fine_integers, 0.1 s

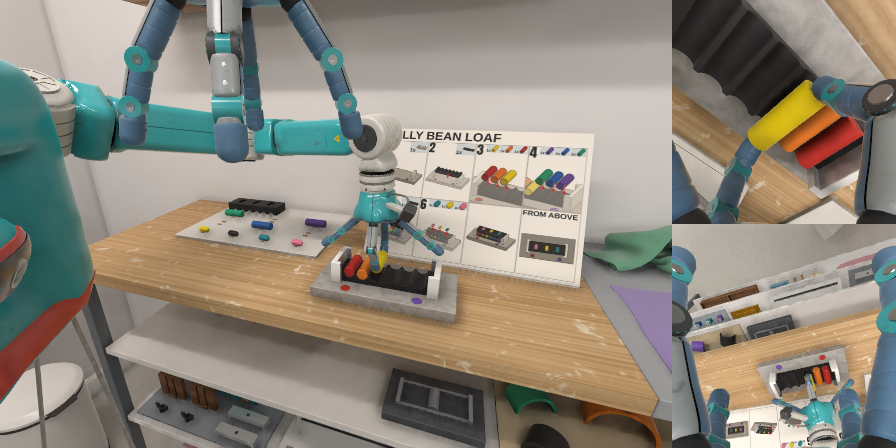R 355 -3 327, 0 0 -100, 0 100 0, 126, tips 0 -73 123, 72 0 123, 0 72 123, -72 0 123. L 535 282 68, 6 -4 -100, -47 -88 0, 51, tips 0 33 123, 103 0 101, 0 -32 123, -104 0 100. Base. Camera 381 -248 348, 13 92 -37, 99 -14 -1
35464,-302,32671,6,-31393,-8,12610,0,-7256,12322,7237,0,12328,0,7238,12328,-7237,0,12328,53532,28216,6840,30253,-7624,1038,5119,0,3257,12289,10347,0,10094,0,-3201,12336,-10403,0,10025,0,0,0

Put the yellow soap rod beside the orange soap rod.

35459,-301,32672,8,-31404,-9,12610,0,-7253,12323,7235,0,12329,0,7235,12329,-7235,0,12329,53542,28162,6038,30246,-7625,1039,3658,0,2469,12057,10386,0,10057,0,-1963,12021,-10566,0,9835,24,3,1
